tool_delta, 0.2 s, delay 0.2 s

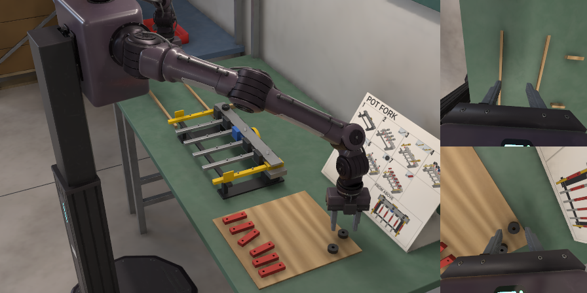R 319 1041 1170, -1 100 1, 100 1 -3, 48. L -229 935 1993, -1 100 0, 91 0 41, 54. Base. Camera 1084, -1 55 84, 100 3 0

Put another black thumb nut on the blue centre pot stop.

R501500500500500503500 L500500500 B500500500
